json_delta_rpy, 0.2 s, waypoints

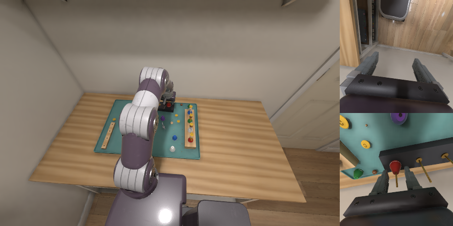R -1 -726 875, -2 -35 -94, 100 -7 0, 44. L 403 88 1075, 0 0 -100, 0 100 0, 94. Base. Head -86 52. Camera -54 -78 1588, 4 -61 -79, -100 -7 0

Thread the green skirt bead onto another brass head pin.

{"right": {"position": {"x": -0.2, "y": -0.1, "z": 45.9}, "rotation": {"roll": 0.1, "pitch": 0.0, "yaw": 0.0}}, "left": {"position": {"x": -0.2, "y": -0.1, "z": 0.1}, "rotation": {"roll": -0.1, "pitch": 0.0, "yaw": 0.0}}, "base": {"forward": 0.0, "left": 0.1, "turn_left": 0.0}, "head": {"pan": 0.1, "tilt": 0.0}}
